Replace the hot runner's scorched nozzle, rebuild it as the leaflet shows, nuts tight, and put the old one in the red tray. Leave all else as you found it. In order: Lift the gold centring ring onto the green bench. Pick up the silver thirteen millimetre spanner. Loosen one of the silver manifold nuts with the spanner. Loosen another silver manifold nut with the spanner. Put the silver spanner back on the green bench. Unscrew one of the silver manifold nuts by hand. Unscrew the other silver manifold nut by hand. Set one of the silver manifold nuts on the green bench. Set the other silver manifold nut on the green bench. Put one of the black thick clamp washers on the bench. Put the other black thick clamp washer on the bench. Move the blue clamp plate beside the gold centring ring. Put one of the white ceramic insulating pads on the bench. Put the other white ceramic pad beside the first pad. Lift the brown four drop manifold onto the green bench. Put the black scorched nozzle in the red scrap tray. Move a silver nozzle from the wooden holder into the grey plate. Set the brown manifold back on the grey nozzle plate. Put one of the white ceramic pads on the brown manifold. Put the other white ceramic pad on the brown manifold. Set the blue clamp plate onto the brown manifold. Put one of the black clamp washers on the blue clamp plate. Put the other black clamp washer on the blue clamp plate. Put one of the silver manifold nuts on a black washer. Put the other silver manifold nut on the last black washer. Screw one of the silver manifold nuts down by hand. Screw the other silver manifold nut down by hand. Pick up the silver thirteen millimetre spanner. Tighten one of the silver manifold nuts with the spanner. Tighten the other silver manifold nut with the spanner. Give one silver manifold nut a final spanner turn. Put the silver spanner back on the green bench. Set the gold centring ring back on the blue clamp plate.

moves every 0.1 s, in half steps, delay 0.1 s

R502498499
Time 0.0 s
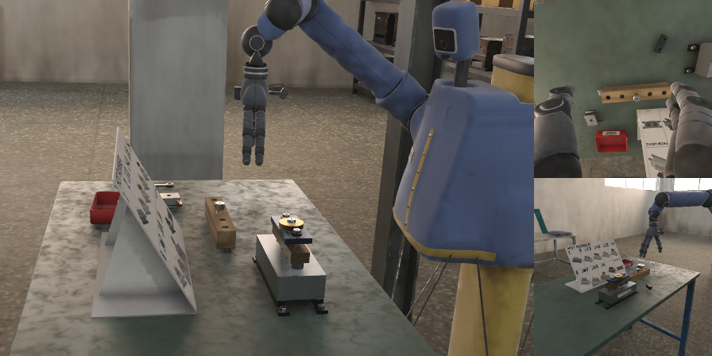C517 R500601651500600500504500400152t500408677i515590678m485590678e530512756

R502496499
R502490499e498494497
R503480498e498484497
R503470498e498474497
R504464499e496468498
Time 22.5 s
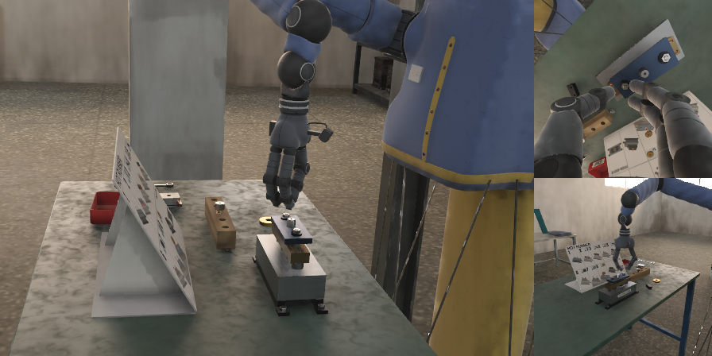C517 R521606577500600500452500413022t500475677i515520678m485520678e483486672

R502508499t500505499i500497499m500496499
R502518499t500514496i500492497m500491497
R502526499t500502500i500501500m500501500
R502526499i500504501
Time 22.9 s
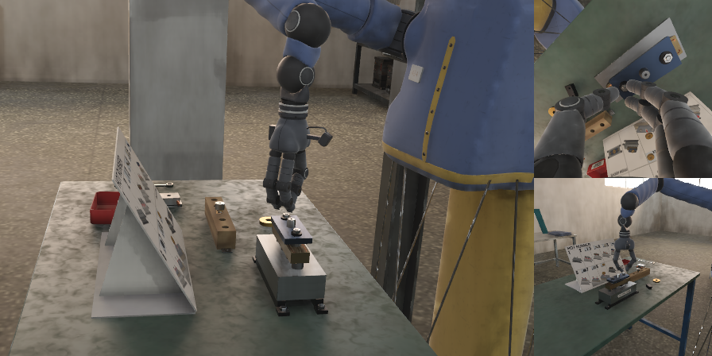C517 R520609577500600500452500412006t500485674i515513676m485513676e483487672

R502522499
R503516498t500498501
R503508498
hold
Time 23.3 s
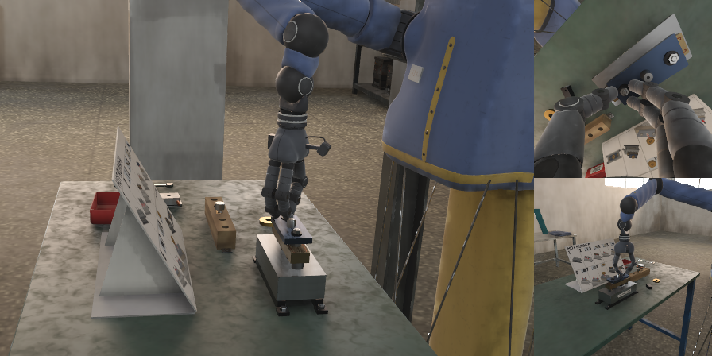C517 R520613576500600500452500412015t500480676i515518678m485518678e482491671

hold
R502498499
R503494500t500503500i500497500m500497500
Rt500504500i500496500m500496500
Rt500504500i500496500m500496500
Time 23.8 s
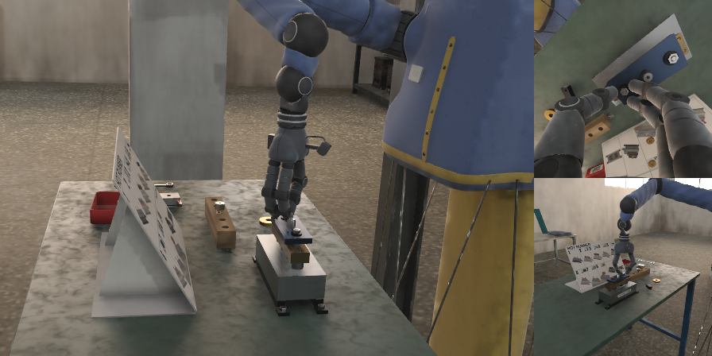C517 R520613576500600500452500412015t500481676i515518678m485518678e482491671

Rt500504500i500496500m500496500
Rt500504500i500496500m500496500
Rt500504500i500495500m500496500
Rt500501500i500501500m500496500
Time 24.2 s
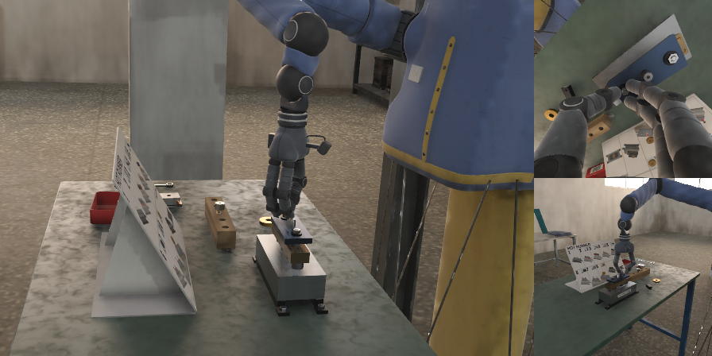C517 R520613577500600500452500412005t500486676i515514678m485513678e482490671

Rt500499500i500501499m500496500
Rt500502499i500497499m500500499
Rt500506498i500494498m500498499
R503498498500492500500t500509497i500491498m500497498
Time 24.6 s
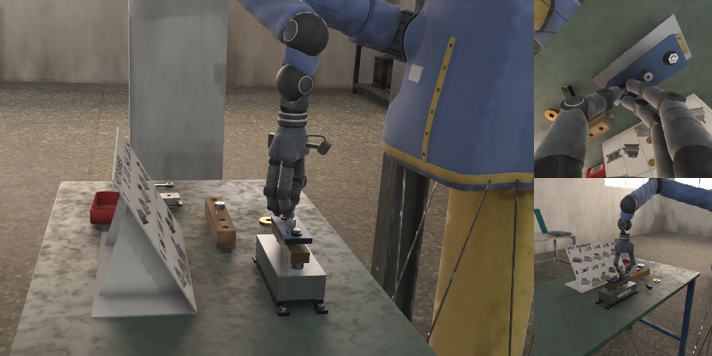C517 R520613577500600500452500412002t500487676i515514678m485509677e482490671

R502498499500460500500i500491497m500496498e506484498
R502498499500424500500
R499498498501406502500i500493497
R499498498501400502500i500492497m500499500e515468494
